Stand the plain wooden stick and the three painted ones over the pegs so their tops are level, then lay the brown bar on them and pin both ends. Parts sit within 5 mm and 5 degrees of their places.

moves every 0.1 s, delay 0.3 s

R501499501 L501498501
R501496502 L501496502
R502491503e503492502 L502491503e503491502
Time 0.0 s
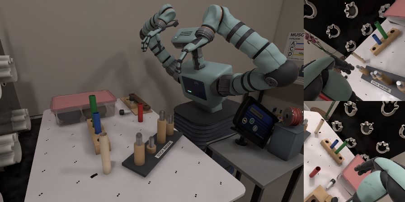C521 R499520484500600500415500447081t513490603i518589604m503589605e488500561 L533531408500600500585500553081t513510603i518411604m503410605e604530388

R503485503499500501500e506484504 L503484503499500501500e507483504
R504480503e507478505 L504478503e509477505
R503477503e507476504 L503476503e507474505
R502473502e508474504 L501473502e505472506
R500474501500500500500e508474503 L500473501e504473506
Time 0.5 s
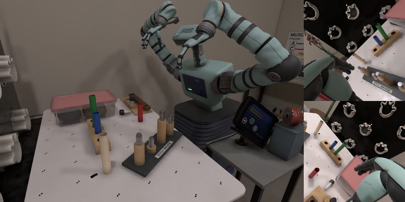C521 R500514484499600499415499447081t513490603i518589604m503589605e492493563 L534525409499600500585501553081t513510603i518411604m503410605e607523390

R499477500e507476503 L500477501e505475505
R500479501e506478503 L500479501e505477504
R500479502e505479503 L500479501e504478504
R500480501e505479502 L500480502e504478504
R500480501e505479502 L501479502e504478504
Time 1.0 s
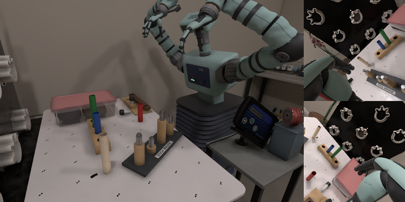C521 R500501485499600500415499447081t513490603i518589604m503589605e496481565 L534513409499600500585501553081t513510603i518411604m503410605e610510393

R500481501e504480502 L500480501e504479503
R500480501e504479502 L500479501e503478504
R500479501e505478502 L500479501e503478504
R500479501e505478501 L500479501e503478504
R500480501e504479501 L500480501e503478504
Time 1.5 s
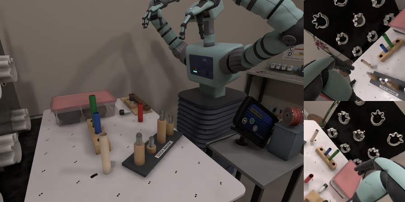C521 R500490485499600499415499447081t513490603i518589604m503589605e500467567 L534501409499600500585501553081t513510603i518411604m503410605e613495396

R500479501e504479501 L500479501e502478504
R500479501e505479501 L500479501e502478503
R499480501e505479501 L499480501e501479503
R499481501500500500500e504480500 L499481501e501479503
R499482501e503481500 L500481501500500500500e502479503
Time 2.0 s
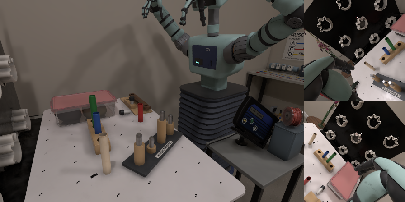C521 R500478484499600500415499447081t513490603i518589604m503589605e503454568 L534490409499600500585501553081t513510603i518411604m503410605e615482398

R499484500e503481500 L500484500e502480503
R499488500500500499500e501484500 L499488501e501484502
Re500492500 L499494501500500500500e499492501
hold
hold
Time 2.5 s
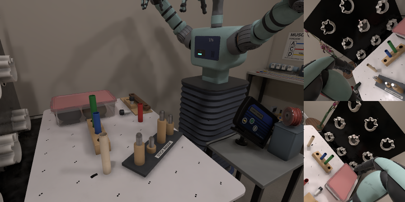C521 R499470484500600500415500447081t513490603i518589604m503589605e505443568 L533481409500600500585500553081t513510603i518411604m503410605e616471400

R500497501
hold
hold
B504499500
B515495500
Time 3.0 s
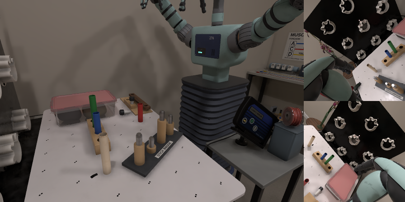C521 R499470483501600500415501447081t513490603i518589604m503589605e505443568 L532482408500600500585500553081t513510603i518411604m503410605e616470400

B529490500
B540486500
B545485500
B544486500
B536488499
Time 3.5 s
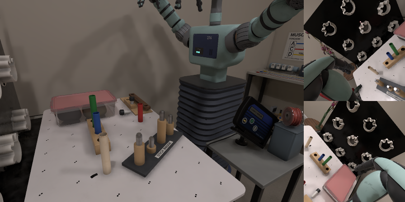C521 R489469481500600500415500447081t513490603i518589604m503589605e493443566 L523481406499600500585501553081t513510603i518411604m503410605e604470397

L510495502 B522492500
hold
hold
R508496502
hold
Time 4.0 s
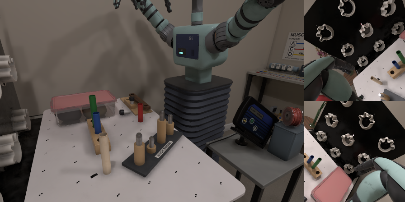C521 R469470477501600500415501447081t513490603i518589604m503589605e478443562 L503482402500600500585500553081t513510603i518411604m503410605e590470394

hold
hold
hold
hold
hold
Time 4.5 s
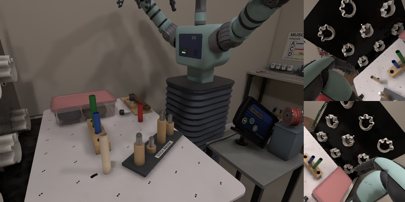C521 R470470477501600500415501447081t513490603i518589604m503589605e478443562 L504482401500600500585500553081t513510603i518411604m503410605e588470393

hold
L497509506500499500500t500496501i500504501m500504500
L493521512500498500500t500490501i500510501m500510500
L491530517500498500500t500489501i500513501m500512500
L492535522500497500500t500488500i500511500m500512500
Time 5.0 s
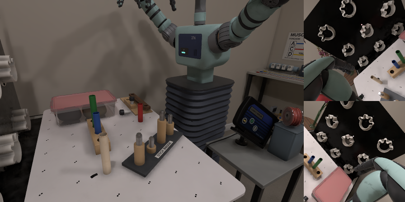C521 R472470477500600500415500447081t513490603i518589604m503589605e478443562 L505483403499600500584500554081t513509604i518412605m503411605e589471393

L493538525500496500500t500495500i500502500m500501500
L492540526500496500500t500483500i500509500m500505500
L491541526500497500500t500498500i500499500m500501500
R500499501 L490541525500497500500t500487499i500508500m500506500
L490542524500496500500t500505500i500499500m500502500
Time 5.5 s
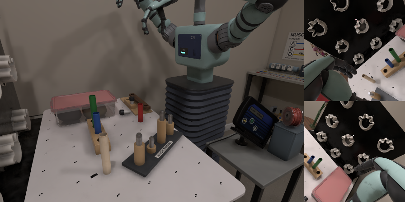C521 R471470477500600500415500447081t513490603i518589604m503589605e478443562 L500504414500600500581500559056t513493605i518426606m504423605e583474392

L491542525500496500500t500505500
L491541525500497500500
L491541526501497501500
L492542525501496501500
L491542525500496500500
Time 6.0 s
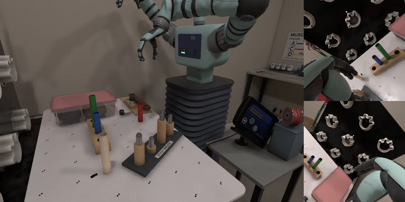C521 R471470477500600500415500447081t513490603i518589604m503589605e478443562 L494528427500600499576500564052t513493605i518428606m504428605e568481393

L491541525500497500500
L491541525500497500500
L491542524500496501500
L491541523500497501500e473532517
L494540520500498500500
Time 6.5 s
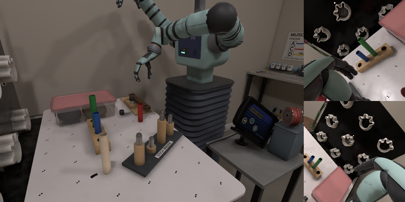C521 R471470477500600500415500447081t513490603i518589604m503589605e478443562 L488552441501600500572500570053t513494605i518428606m504428605e549492399

L496538515500498500500
L498529508
L500518503
L501508501500500501500
hold
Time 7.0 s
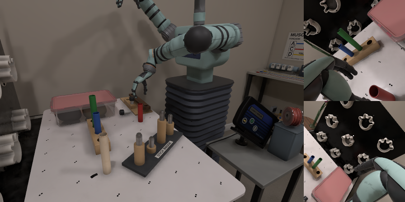C521 R471470477500600500415500447081t513490603i518589604m503589605e478443562 L484574450501600500568500573053t513494605i518428606m504428605e538508407

hold
hold
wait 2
L501497501
hold
hold
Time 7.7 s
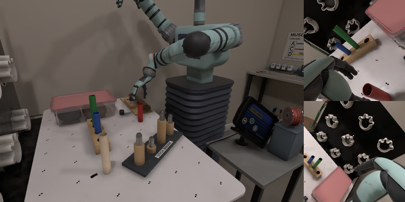C521 R471470477500600500415500447081t513490603i518589604m503589605e478443562 L484576450500600500568500573053t513494605i518428606m504428605e538509407

hold
L501507500
L501516499500499500500
L501521499
L502522500
L501518500
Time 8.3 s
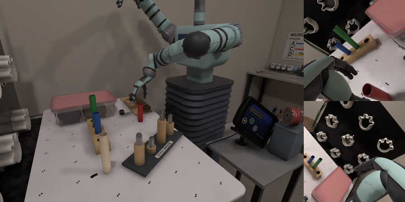C521 R471470477500600500415500447081t513490603i518589604m503589605e478443562 L484578450500600500568500573053t513494605i518428606m504428605e538512407

L501512501
L502506501
L501501501
hold
hold
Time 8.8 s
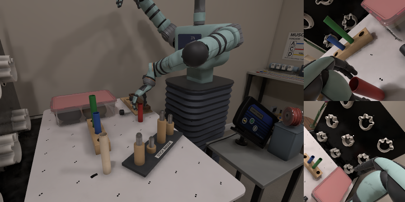C521 R471470477500600500415500447081t513490603i518589604m503589605e478443562 L484588450500600500568500574053t513494605i518428606m504428605e538518409

Lt500498500i500501500m500503500
Lt500492500i500506500m500508500
Lt500489500i500510500m500512500
Lt500489500i500510500m500512500
Lt500490500i500512500m500512500
Lt500490500i500513500m500511500
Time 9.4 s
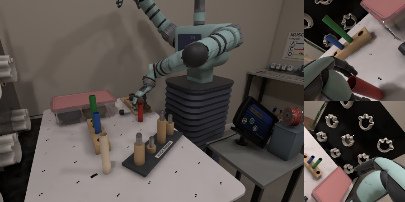C521 R471470477500600500415500447081t513490603i518589604m503589605e478443562 L484589450500600500568500574045t513489605i518431606m504433605e538518409

Lt500490500i500507500m500506500
Lt500498499i500503499m500501499
Lt501493498i500505498m500501499
L501499500t501489496i499508497m500503498
L501497500t501486496i499509497m500504498
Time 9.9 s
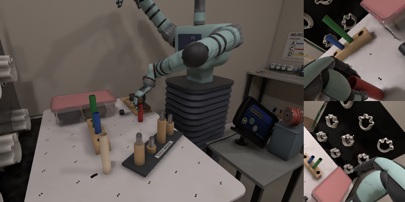C521 R471470477500600500415500447081t513490603i518589604m503589605e478443562 L484589450500600500568500574021t513479606i518444607m504446606e538518409

L501486500
L501474500i500510498m500505499
L503462497
L505455491500499500500
L511459478500496499500
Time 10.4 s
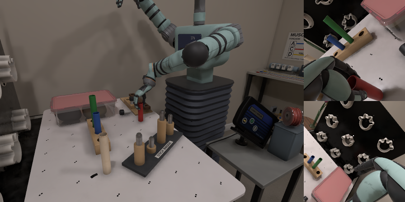C521 R471470477500600500415500447081t513490603i518589604m503589605e478443562 L484585449500600500568500574020t513478604i517445606m503446605e538515408

L517466465500494499500
L520471459500494500500
L522474457500494500500
L522475457500493499500
L522475457500493499500
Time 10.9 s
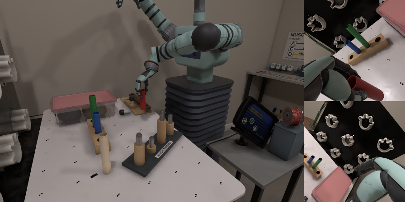C521 R471470478500600500415500447081t513490603i518589604m503589605e478443562 L488566440500600500564500577020t513478604i518445606m503447606e546502400

L521475457500494499500
L521475458499494500500
L520476460499493500500
L518480464500494499500
L513491474500496499500
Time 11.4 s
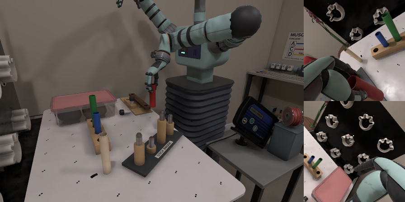C521 R471470477500600500415500447081t513490603i518589604m503589605e478443562 L501551414500600501554499584020t513478604i518445606m503447606e575490389

L508501485499498500500
L504503493499499500500
hold
hold
hold
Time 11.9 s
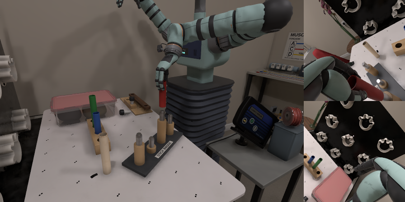C521 R471470477500600500415500447081t513490603i518589604m503589605e478443562 L509546400500600500547500588020t513478604i518445606m503447606e586488388

hold
hold
L500498502
hold
L500499502
hold
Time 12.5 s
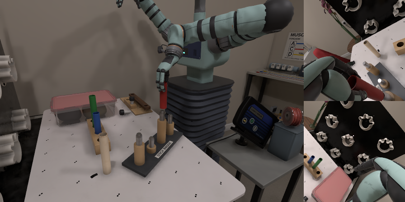C521 R471470477500600500415500447081t513490603i518589604m503589605e478443562 L509547399500600500547500588020t513478604i518445606m503447606e587488388

Lt502487497i499510497
hold
L501499502499500501500
L501502502498500502500
L501505502498500503500
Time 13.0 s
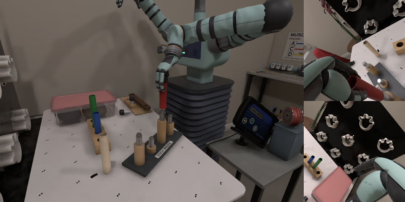C521 R471470477500600500415500447081t513490603i518589604m503589605e478443562 L509547399500600500547500588020t513478605i518445606m503447606e586488388

L500508502
L501511501
L501515501
L500518502
L500518502
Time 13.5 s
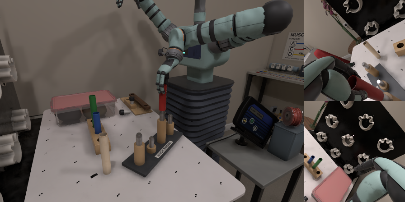C521 R471470477500600500415500447081t513490603i518589604m503589605e478443562 L509550399497600498547503588020t513479605i518445606m503447606e586491387

L501513501
L501505501
hold
hold
L500499501t500490498i499508498m501503499
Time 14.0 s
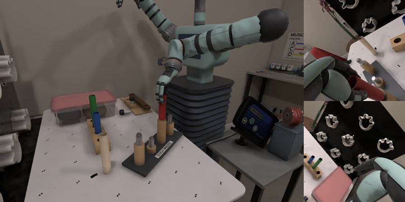C521 R471470477500600500415500447081t513490603i518589604m503589605e478443562 L509559399497600498547503588020t513479605i518445606m503447606e585495387

L500501501t500497499i500503499m500501499
Lt500501500i500499500m500499500
Lt500501500i500498500m500499500
Lt500501500i500498500m500498500
Lt500502500i500498500m500497500
